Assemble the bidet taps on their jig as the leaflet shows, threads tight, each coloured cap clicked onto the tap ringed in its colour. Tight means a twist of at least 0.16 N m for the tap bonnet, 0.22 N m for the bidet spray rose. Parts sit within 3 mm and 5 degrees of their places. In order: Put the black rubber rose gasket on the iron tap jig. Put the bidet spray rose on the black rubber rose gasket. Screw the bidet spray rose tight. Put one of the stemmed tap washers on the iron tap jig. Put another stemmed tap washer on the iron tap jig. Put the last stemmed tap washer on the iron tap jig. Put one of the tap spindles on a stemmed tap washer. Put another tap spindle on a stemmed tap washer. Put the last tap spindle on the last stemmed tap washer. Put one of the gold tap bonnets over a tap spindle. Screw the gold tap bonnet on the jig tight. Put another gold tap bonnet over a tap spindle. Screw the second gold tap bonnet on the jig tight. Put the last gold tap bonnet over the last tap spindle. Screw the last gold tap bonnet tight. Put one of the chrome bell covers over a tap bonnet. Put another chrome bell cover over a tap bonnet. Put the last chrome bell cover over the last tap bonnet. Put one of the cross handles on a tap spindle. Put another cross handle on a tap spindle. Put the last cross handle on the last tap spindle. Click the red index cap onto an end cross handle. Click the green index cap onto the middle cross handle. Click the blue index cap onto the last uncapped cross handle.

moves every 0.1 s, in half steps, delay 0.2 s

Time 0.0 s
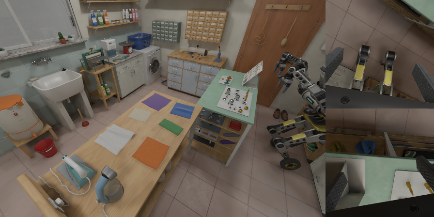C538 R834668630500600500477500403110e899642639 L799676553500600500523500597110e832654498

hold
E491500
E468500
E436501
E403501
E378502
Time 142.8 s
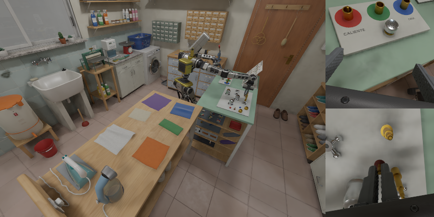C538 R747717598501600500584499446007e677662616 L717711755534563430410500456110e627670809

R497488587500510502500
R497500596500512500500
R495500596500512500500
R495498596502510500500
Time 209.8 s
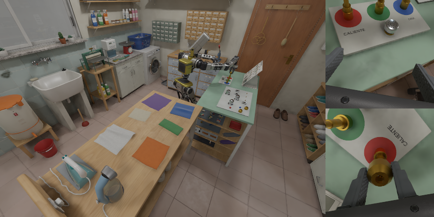C538 R755713733500600500456500590037e704667682 L717711755534563430410500456110e627670809

R498510500
hold
hold
hold
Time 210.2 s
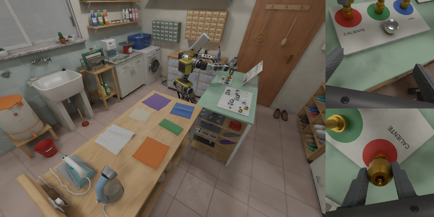C538 R754716733500600500456500590037e704669682 L717711755534563430410500456110e627670809

R500504500
R500508500
R500510500
R502510501
R502516500
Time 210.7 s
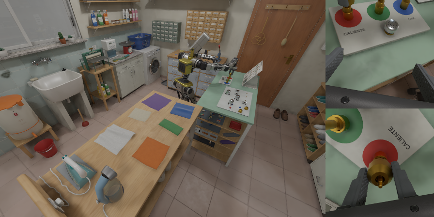C538 R754717733500600500456500590037e704669682 L717711755534563430410500456110e627670809

R502524500
R500532500
R500536498
R500538498
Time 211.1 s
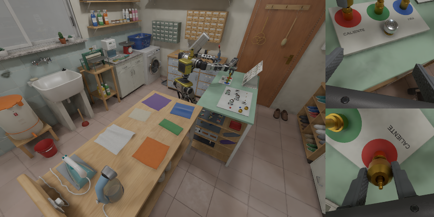C538 R755718733501600501456500590036e704669682 L716711755534563430410500456110e627670809

R502518500
R498506500
R500510500
hold
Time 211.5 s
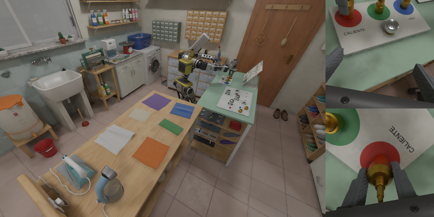C538 R755723733500600500456500590037e704672682 L716711755534563430410500456110e628670809

hold
R500506500
R500502500500500500514
R500502500500500500510
